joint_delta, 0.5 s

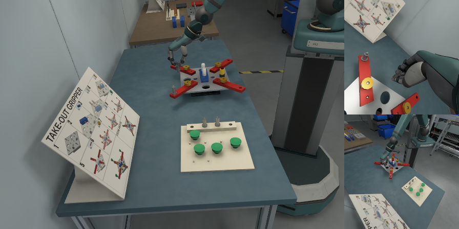R joints 67 39 102 -2 0, 315 -565 157, 2 -6 -100, 39 -92 6, 4, tips 15 36 124, 23 54 125, 6 56 125. Torso joints 708. Base. Camera 1235 -88 642, -69 -41 -59, -44 89 -11

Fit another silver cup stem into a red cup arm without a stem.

R612551420533494496t500515495i499494498m500490495 B500500500
